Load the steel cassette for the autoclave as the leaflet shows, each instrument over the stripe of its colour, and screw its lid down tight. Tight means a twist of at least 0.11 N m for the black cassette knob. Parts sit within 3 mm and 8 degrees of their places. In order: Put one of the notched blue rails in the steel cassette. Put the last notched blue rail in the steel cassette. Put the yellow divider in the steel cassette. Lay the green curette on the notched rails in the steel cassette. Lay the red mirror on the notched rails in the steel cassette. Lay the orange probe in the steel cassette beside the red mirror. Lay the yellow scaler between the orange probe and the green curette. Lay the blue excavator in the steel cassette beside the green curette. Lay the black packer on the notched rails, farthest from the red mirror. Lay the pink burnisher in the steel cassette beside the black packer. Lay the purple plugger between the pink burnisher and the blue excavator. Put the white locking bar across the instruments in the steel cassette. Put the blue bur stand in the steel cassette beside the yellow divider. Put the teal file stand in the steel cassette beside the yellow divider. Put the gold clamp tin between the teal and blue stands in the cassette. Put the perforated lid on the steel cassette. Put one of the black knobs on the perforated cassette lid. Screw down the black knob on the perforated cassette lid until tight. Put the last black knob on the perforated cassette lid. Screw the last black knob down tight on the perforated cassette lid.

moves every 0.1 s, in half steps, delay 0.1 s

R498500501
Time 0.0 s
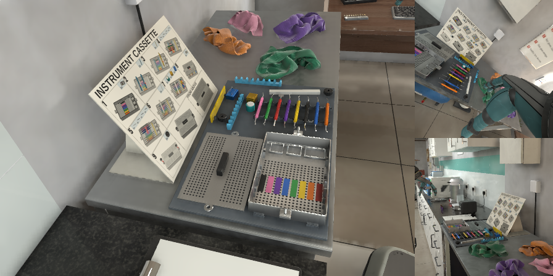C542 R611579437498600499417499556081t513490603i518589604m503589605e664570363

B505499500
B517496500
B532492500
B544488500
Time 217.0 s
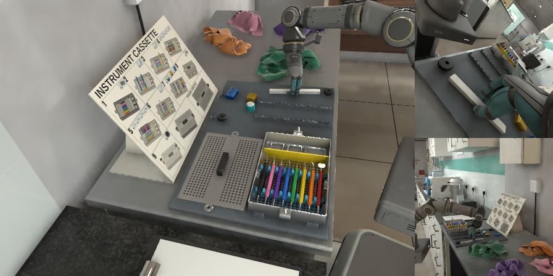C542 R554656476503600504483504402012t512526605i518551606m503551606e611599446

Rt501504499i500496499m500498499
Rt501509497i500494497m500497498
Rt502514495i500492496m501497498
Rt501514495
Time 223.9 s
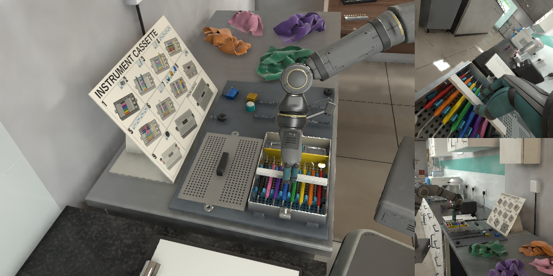C542 R533647378504600503471504404009t513527604i517549606m504549605e611575411

R500504503
R500504503
R501504502
R500504500
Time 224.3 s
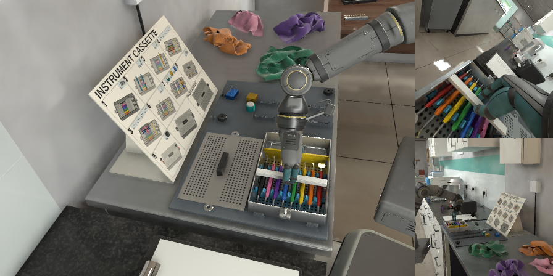C542 R533648378504600503472504404009t513527604i517549606m504549605e611576412

R500504500
R500504500
R500504503
R500504503
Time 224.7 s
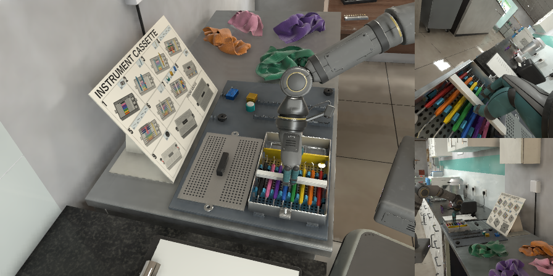C542 R533649378504600503472504404009t513527604i517549606m504549605e611576412

R500504503
R498504501
R498504501
R498504501
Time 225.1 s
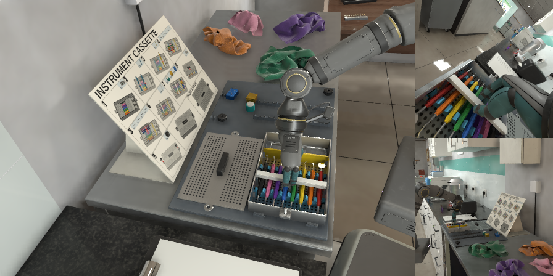C542 R533649378504600503472504404009t513527604i517549606m504549605e610576412

R500504503t501514496m500497499
R501504502
R501504502
R500504500
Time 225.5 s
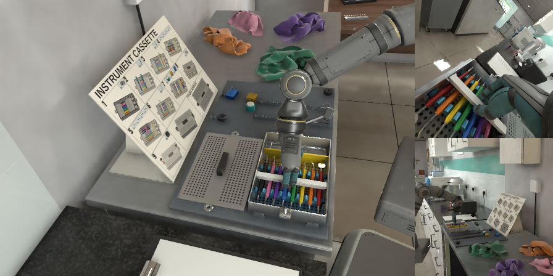C542 R533650378504600503472504404009t513527605i517549606m504549606e610576412

R498506501
R500498503
R501498502
hold
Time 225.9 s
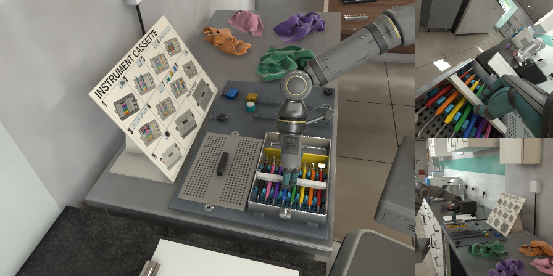C542 R533650378504600503472504404009t512527605i517548606m503549605e610576412

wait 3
Rt501513496i500492497
Rt500506499i500496499m500499500
Rt500499500i500501500m500501500
Rt500499500
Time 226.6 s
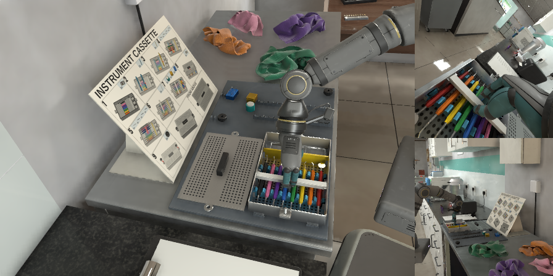C542 R533650378504600503472504404010t512526605i517549606m503549606e610576412

Rt500499500i500502500m500502500
Rt500498500i500502500m500503500
Rt500497500i500503500m500504500
hold
Rt501500500i500503500
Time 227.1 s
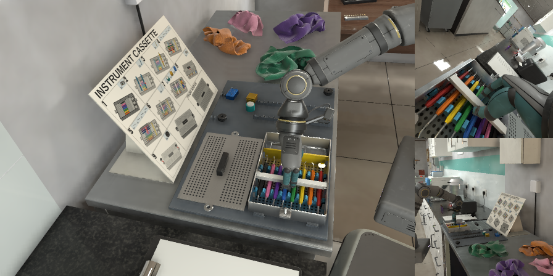C542 R533650378504600503472504404016t512524605i517552606m503553606e610576412

hold
Rt501502500i501501500
R500498503
R500496503
R498492501
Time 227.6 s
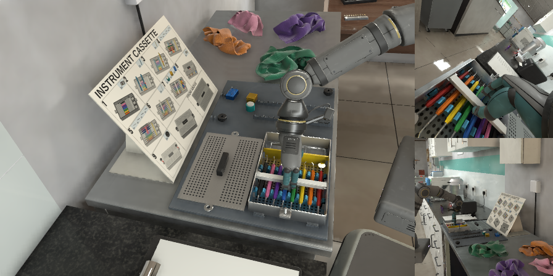C542 R533650378504600503472504404018t513524605i517554606m503554606e610576412

R500486500
R500480500
R501472502
R503476503
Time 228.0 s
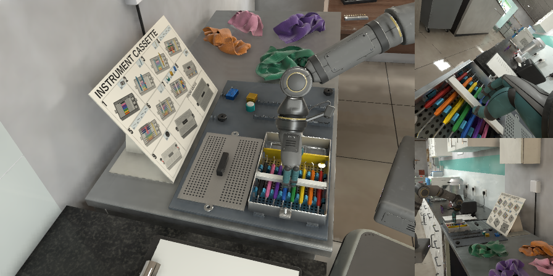C542 R533648378504600503472505404017t513524605i518554606m503554606e611576412

hold
R501494502
hold
hold
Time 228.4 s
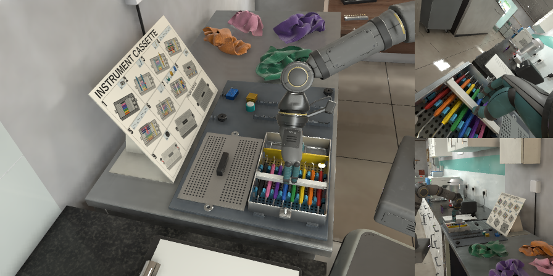C542 R534645378504600503472504404017t513524605i518554606m503554606e612575411

R500490503502512499500
R500482503500524497500t500499499i500501499m500501499
R498476504502536496500t500493499i500507499m500507499
R498476507502544496500t500488500i500512500m500512500
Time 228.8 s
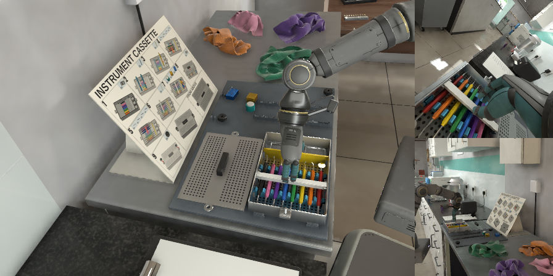C542 R533644378506600503464505407018t513524605i518554605m503555605e613574410

R495478512502548496500t500485500i500515500m500515500
R493480519502550496500
R492484528500550494500
R490488535499550496500
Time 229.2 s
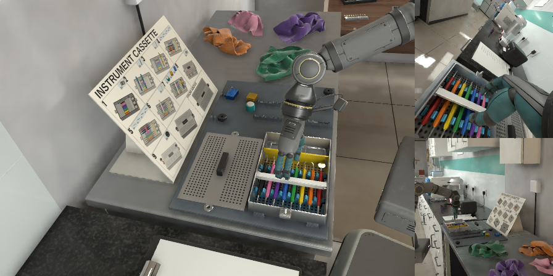C542 R533640380509600503440508421047t513510604i518569605m503570605e618572406

R490492540499548496500
R486494546499548496500
R486496551499548496500
R484498555499550496500
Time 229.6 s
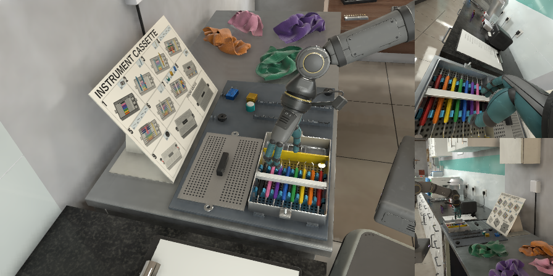C542 R531639387512599499420509441050t513508604i518571605m503571605e621571404

R484500561499550496500
R483500564499550496500
R480500567499550498500
R480498567499548498500
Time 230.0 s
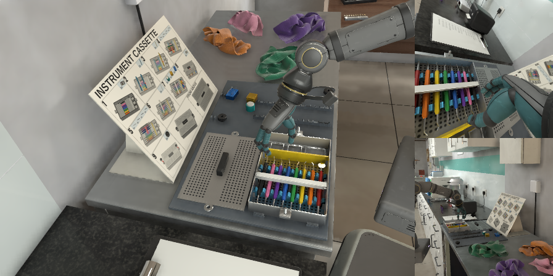C542 R528639397514599494406511467050t513508604i518571605m503571605e621571404

R482498571499548498500
R483498572497548497500
R483500572496550498500
R481500574497550500500
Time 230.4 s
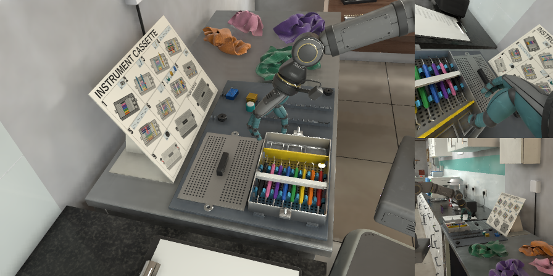C542 R525639409513599489401512494050t513508604i518571605m503571605e620571405

R481500574497550500500
R480500575497550500500
R481500577497550500500
R480500578498550501500
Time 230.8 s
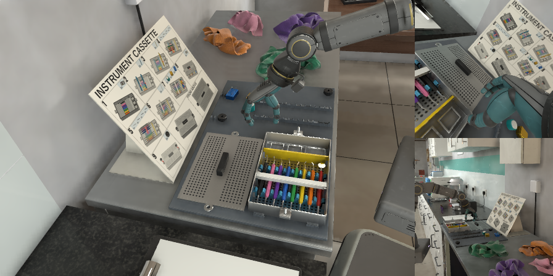C542 R522639421509598483404513524050t513508604i518571605m503571605e618572407

R480500578498548501500
R480500578498548504500
R480500575498550504500
R480500575498550504500
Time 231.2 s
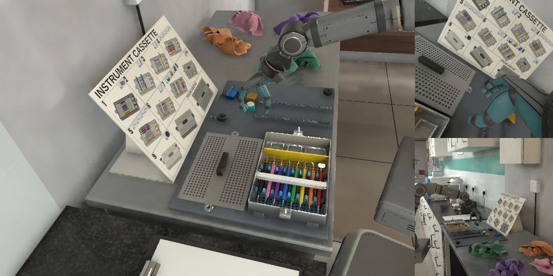C542 R518639434503598480414513550050t513508604i518571605m503571605e614574410

R481500574500550503500
R481500577500548503500
R483502572500548503500
R483502570501550504500
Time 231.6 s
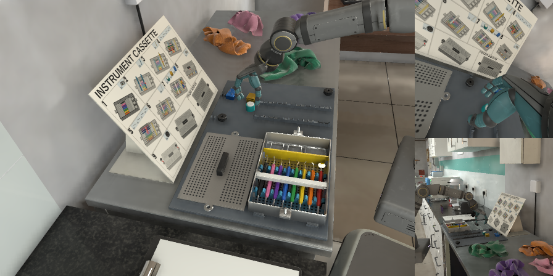C542 R515639446495598479432512572050t513508604i518571605m503571605e609576412

R483500567501550504500
R483498567502550506500
R483498567502550506500
R482498562502548506500
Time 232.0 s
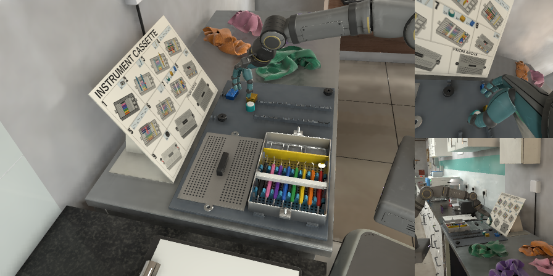C542 R512639458487597482456511589050t513508604i518571605m503571605e603580413

R484498558502548506500
R484500555504548505500
R486500551504550505500
R486502549504550505500
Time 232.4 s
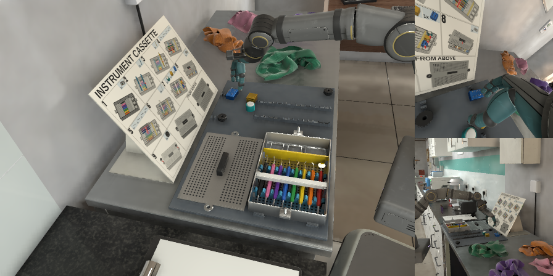C542 R509639468480597488483509598050t513508604i518571605m503571605e596586415

R489506543504550505500
R491510539505550503500
R493516532505550503500
R494520526504548502500
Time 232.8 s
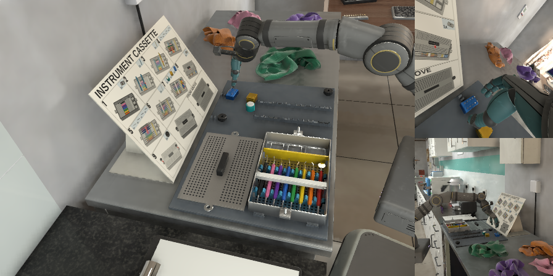C542 R507640475475597497512506599050t513508604i518571605m503571605e588594416

R494524518504546502500
R495526512504544502500
R497532505504536502500
R501538502503524500500
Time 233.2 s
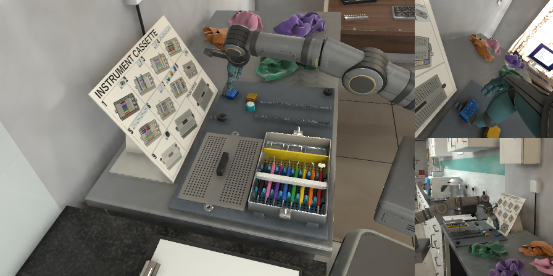C542 R505644478475597506539504592050t513508604i518571605m503571605e580609419

R503530500503512500500
R503518500
R501506502500502500500
hold
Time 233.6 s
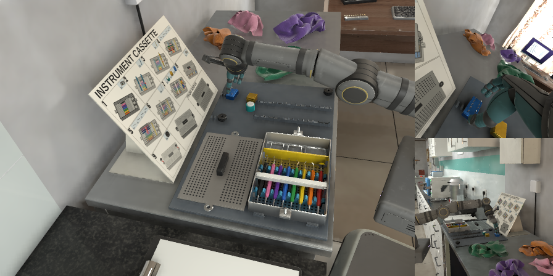C542 R506649478475596510546503589050t513508604i518571605m503571605e578616420

hold
hold
hold
R500500500
R498504501502500499500
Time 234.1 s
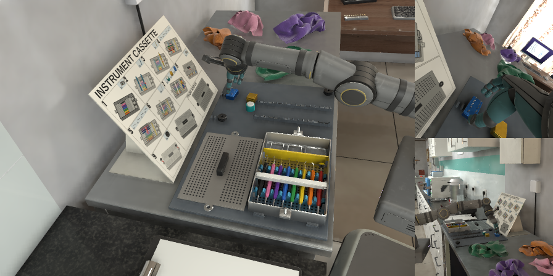C542 R506649478475596509546503589050t513508604i518571605m503571605e578618421

R498508501
R498512501504500499500e494528505
R497512500e494532505
R497514500504500499500e496520501
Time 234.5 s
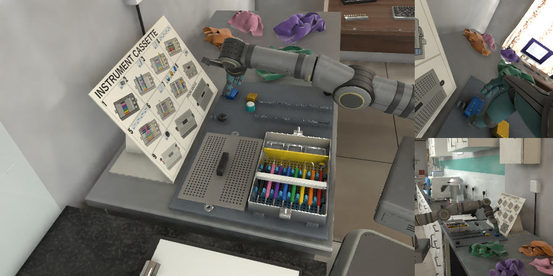C542 R505651479476596511546502589050t513508604i518571605m503571605e577621421

R497512500e497500497
R498512501e497498497
R498510501
R500510503e500494497
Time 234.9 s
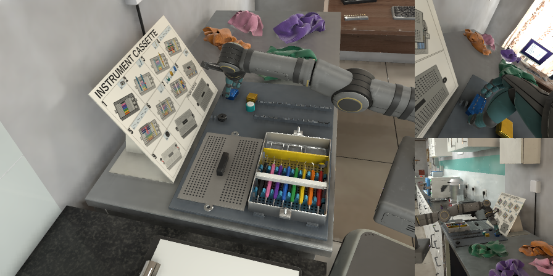C542 R505653478476596512546500589050t513508604i518571605m503571605e577623421

R501510502e499482496
R501510502e500480494
R500510500e499488496
Re497494497
